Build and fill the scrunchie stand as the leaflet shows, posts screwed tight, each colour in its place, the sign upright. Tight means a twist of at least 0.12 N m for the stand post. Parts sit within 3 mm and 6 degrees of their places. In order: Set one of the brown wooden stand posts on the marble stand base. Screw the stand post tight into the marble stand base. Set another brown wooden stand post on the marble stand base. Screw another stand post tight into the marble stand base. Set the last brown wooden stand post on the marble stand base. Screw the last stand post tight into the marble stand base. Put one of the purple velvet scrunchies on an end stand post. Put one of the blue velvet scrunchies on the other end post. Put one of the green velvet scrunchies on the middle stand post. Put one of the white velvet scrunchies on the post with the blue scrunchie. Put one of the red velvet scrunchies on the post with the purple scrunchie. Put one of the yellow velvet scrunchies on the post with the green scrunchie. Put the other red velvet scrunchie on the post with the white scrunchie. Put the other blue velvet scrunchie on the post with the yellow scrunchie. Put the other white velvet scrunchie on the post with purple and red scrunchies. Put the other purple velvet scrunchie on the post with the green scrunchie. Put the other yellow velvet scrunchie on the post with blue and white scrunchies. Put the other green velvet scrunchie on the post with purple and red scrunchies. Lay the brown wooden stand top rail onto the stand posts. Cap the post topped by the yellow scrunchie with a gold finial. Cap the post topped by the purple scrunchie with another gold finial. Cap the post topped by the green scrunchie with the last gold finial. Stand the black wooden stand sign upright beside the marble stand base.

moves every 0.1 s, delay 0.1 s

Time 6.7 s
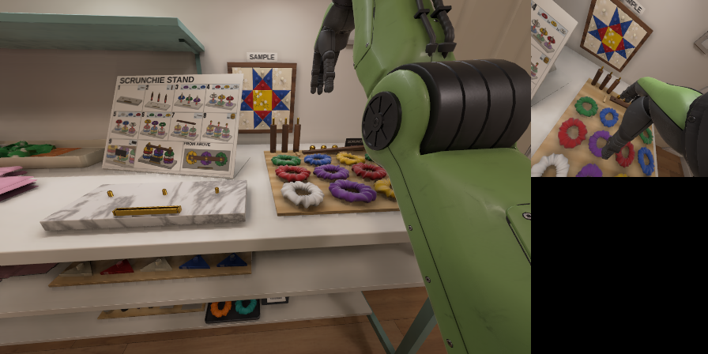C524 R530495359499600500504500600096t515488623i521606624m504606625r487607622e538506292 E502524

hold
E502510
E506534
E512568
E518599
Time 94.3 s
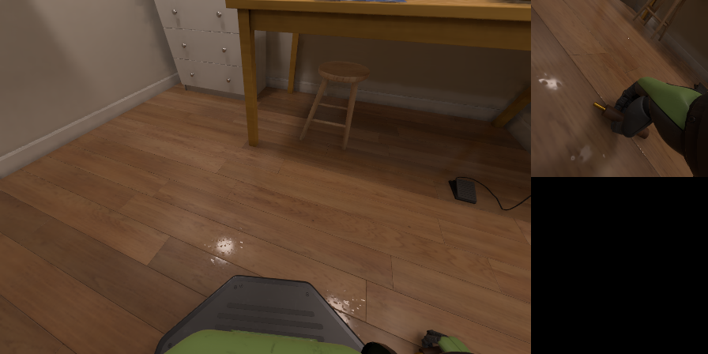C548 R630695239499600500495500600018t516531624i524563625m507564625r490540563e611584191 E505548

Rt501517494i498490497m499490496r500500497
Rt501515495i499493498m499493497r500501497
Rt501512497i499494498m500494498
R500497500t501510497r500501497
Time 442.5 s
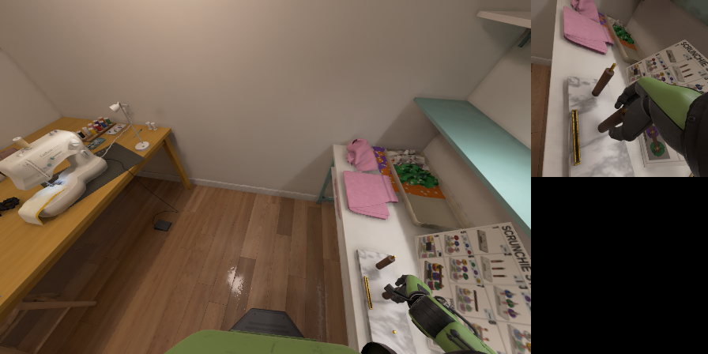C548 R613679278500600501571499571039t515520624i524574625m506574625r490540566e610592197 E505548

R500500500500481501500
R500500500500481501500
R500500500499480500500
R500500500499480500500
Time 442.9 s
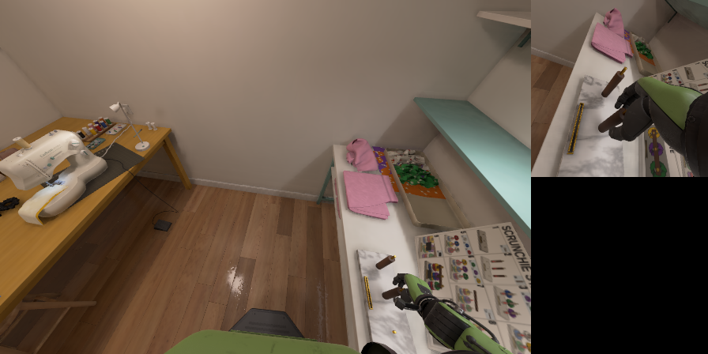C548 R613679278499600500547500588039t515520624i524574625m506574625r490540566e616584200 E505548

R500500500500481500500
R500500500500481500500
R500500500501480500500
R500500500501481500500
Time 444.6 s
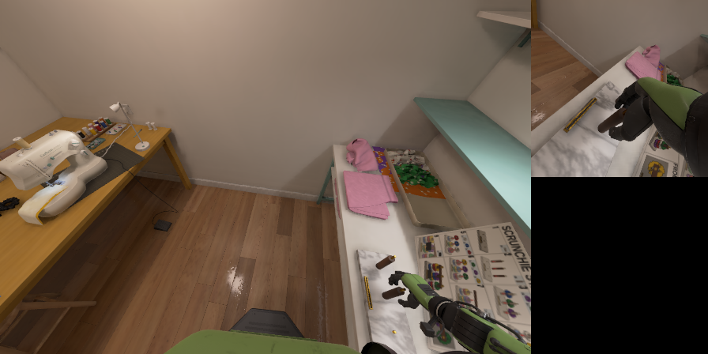C548 R613679277499600502504498600032t515523624i524570625m506570626r490540566e620576205 E505548

Rt500505500i500497500m500498500
Rt501511496i499495498m500495497r500501499
Rt503528489i497487495m500488494r500500497
Rt506541478i496479491m499480490
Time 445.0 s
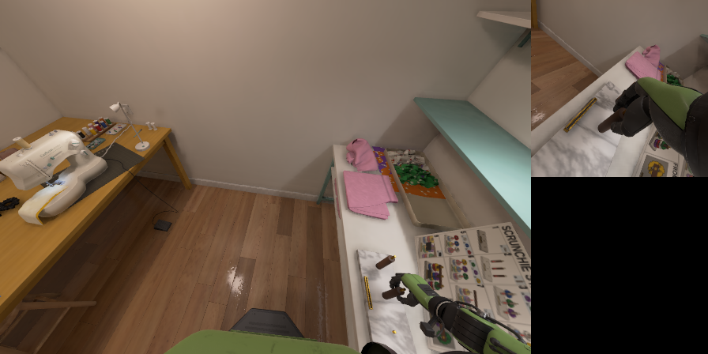C548 R613679277499600502504498600017t515531624i524563625m506562624r490540565e620576205 E505548

Ri497479491r500500497
Rt506540478i497477490m499480490r500500497
Rt505540479
Rt505539479i496478491r500500497
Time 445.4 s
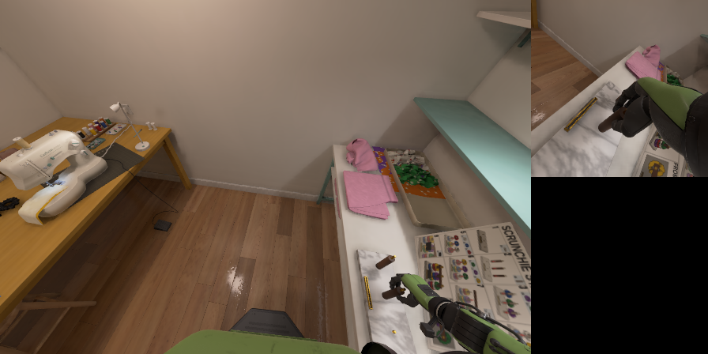C548 R613679277499600502504498600014t515533623i524562625m504561624r490540561e620576205 E505548

Rt505538480i496479491m501482491r500501497
Rt505537481i495481492
R500499501499502500500t504534483i494485494m502484492r500501498
R501499501499504500500t504532485i495485494m503485493r500501498
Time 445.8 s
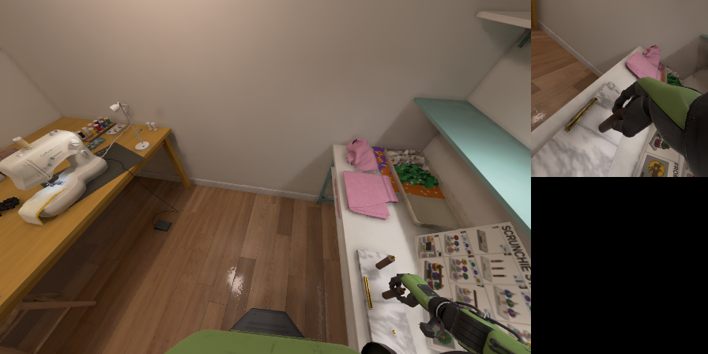C548 R613679277499600501505499600013t515533623i525561625m503561624r490541558e620576205 E505548

R501500501499508500500t503531486
R500500501499513500500t502531486m501486493r500501499
R500500501499516501500t502530487i496484494m500486494r500501499
R500500500499517501500t502530487i497485494m500487494
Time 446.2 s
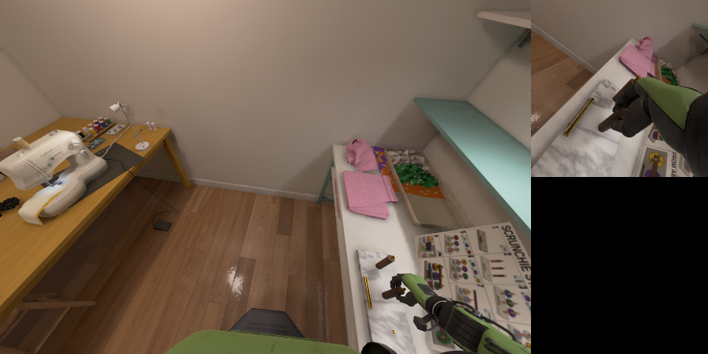C548 R613679278499600500521500598015t515532624i524561625m506561624r490542556e619578204 E505548

R500501500499517500500
R501501500500516500500t502529487
R501501500500516500500
R501501500500517500500
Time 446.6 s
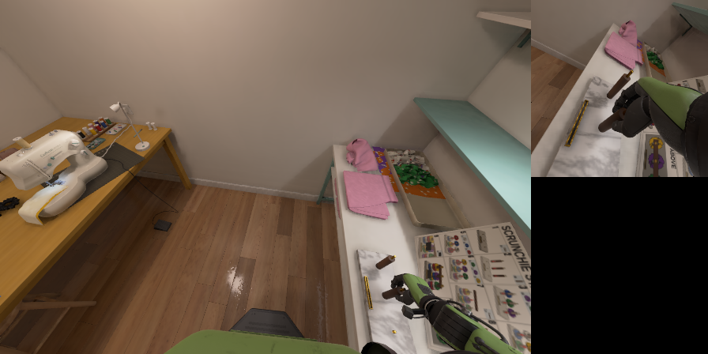C548 R613679278499600500544500590014t513532624i525560624m506562625r490543556e617583201 E505548

R502501500500517500500t506531487m499485494
R502501499500517500500t508533486
R502502498500515500500
R503502499500512500500
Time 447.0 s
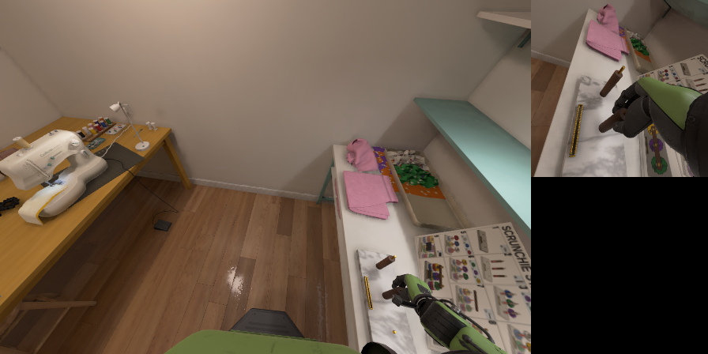C548 R613679278499600501563500577014t511532623i525559624m505562625r490543556e613589198 E505548

R503502499500508500500
Rt510532486i496487495m500485493
hold
hold
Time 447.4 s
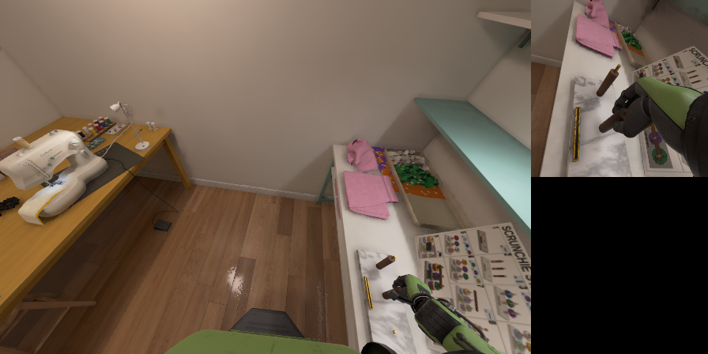C548 R613679278499600502568500573014t511532623i525559624m505562625r490543556e611591197 E505548

R503501499499503499500
R503501499499507499500
R503502499500511500500t511531486
R503502499500514500500
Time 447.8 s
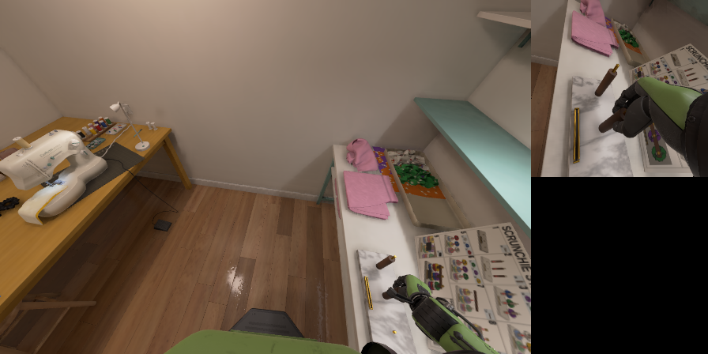C548 R613679278499600502574499567014t511532623i525559624m505562625r490543556e610594197 E505548

R503502499499516500500
R503502499499516500500
R503502499499516500500
R503502498499516500500
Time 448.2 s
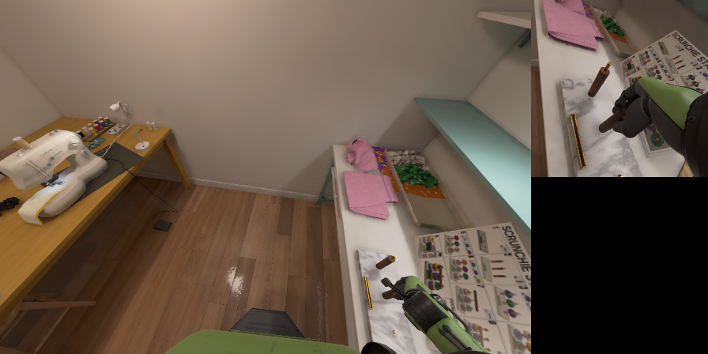C548 R613679278500600502587500550014t511532623i525560625m506562625r490543556e605601197 E505548

R503501499499513500500t513531486i496486494
R503501499499509500500
R502501498500505500500
R502501499
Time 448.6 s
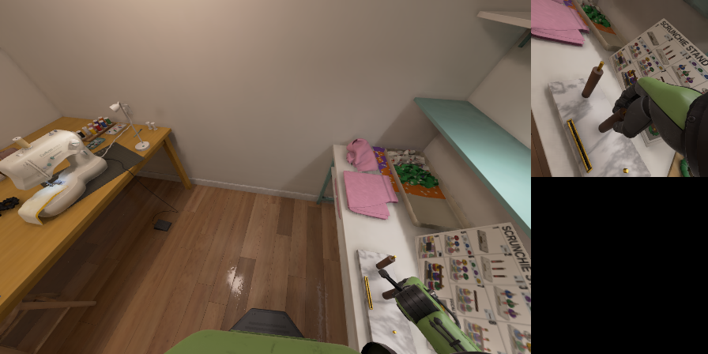C548 R613679278500600502592500538014t511532623i525560624m506562625r490543556e602604198 E505548

Rt515532486
hold
hold
R502501499499504500500
R502501499499506500500
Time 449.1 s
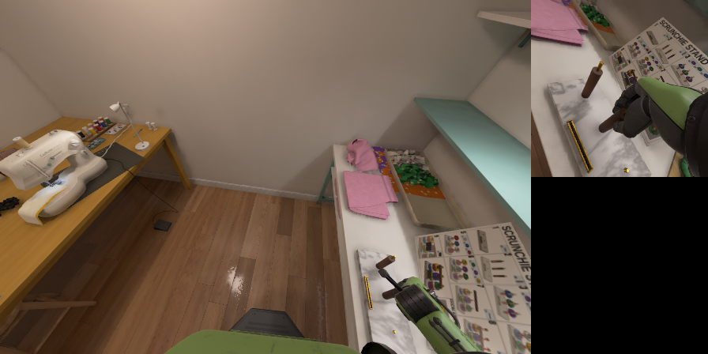C548 R613679278500600502592500538014t511531623i524559624m506562625r490543556e602605198 E505548

R502501499499509500500t516532485i496485494
R502501499500512500500
R502501498500514500500
R501501500500513500500t517532485m500487494
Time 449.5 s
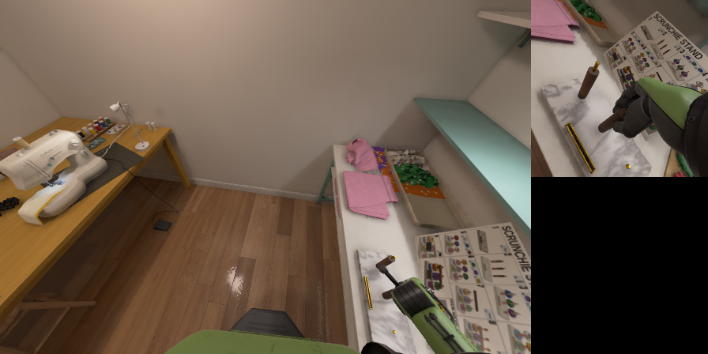C548 R614679278499600501597500526014t511531623i524560625m506561624r490543556e599609200 E505548

R501501500499511500500
R500501501500507500500
R501501502500504500500
hold
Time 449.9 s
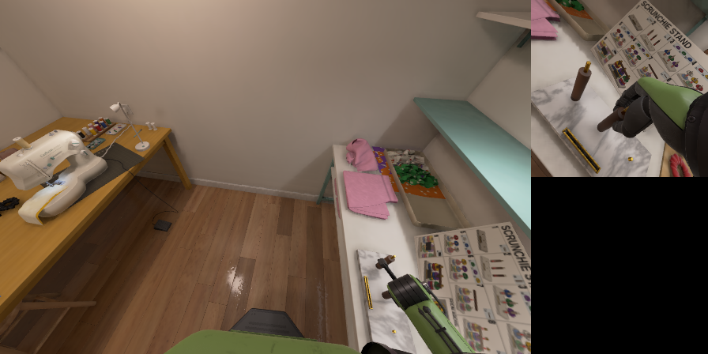C548 R614679278499600501599501513014t512532623i523562625m506559624r490543556e597611202 E505548

Rt517531486i497482493m499490495
hold
hold
R500501503500502500500
R501501503500504500500m500493497
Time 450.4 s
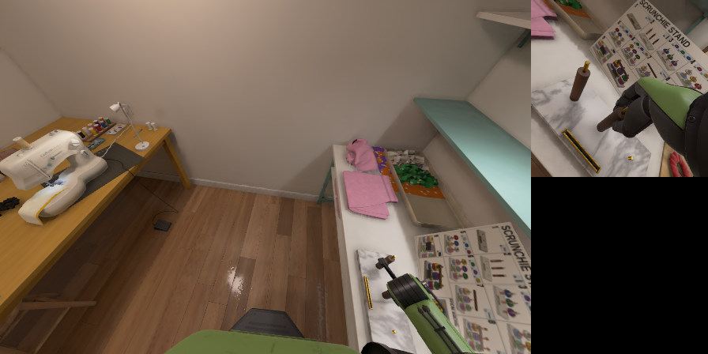C548 R614679277499600500599500512013t514532624i523562625m506557623r490543556e597612202 E505548

R501501505501506500500
R500500505501508500500i497481492m500496498
R500500506501509500500
R501501506500508500500
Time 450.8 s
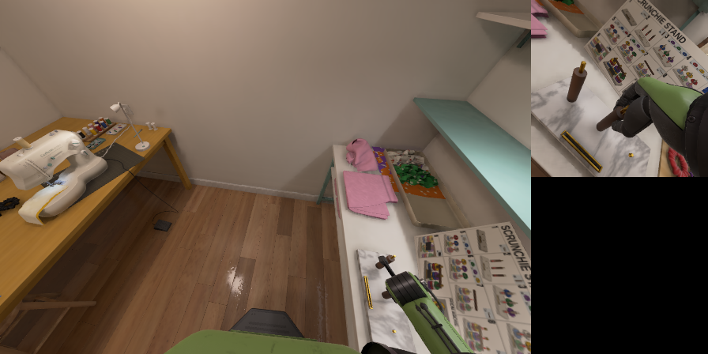C548 R614679277499600501600501503012t514532623i523563625m506556622r490543556e596614204 E505548

R501501506500506500500
R501501506501505500500
hold
Rt516531485i499480492m500497499
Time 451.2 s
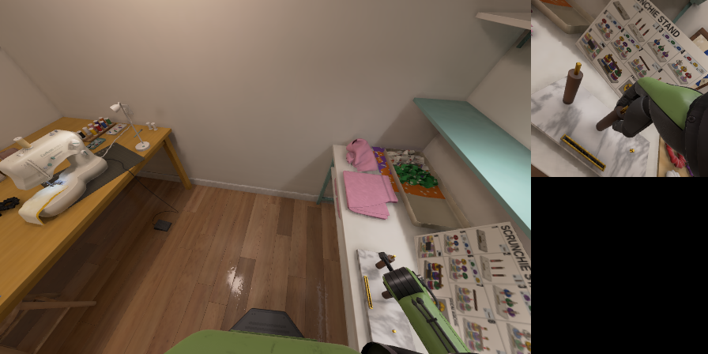C548 R614679277499600500600501495011t513533623i522563625m506555622r490543556e595615205 E505548

hold
hold
Rt509516495i498489497m500499500
Rt499500500i499500500m500501500
Rt500498500i499501500m500503500
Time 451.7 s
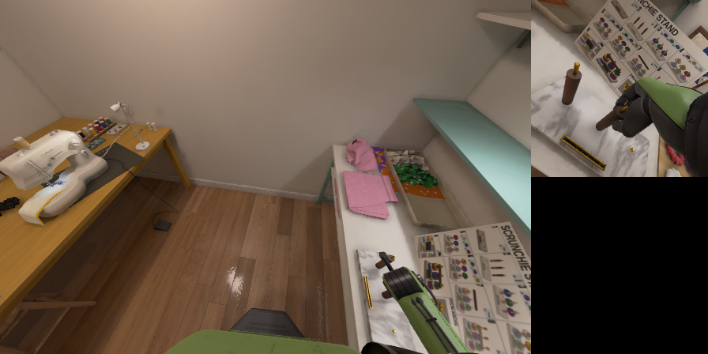C548 R614679277499600500600501495011t513532623i523564626m506554622r490543556e595615205 E505548

Rt501497500i499503500m500504500
Rt502497500i499504500m500506501
Rt502492500i500508500m501513503r500499502
Rt502486500i501511500m501521503r500499505
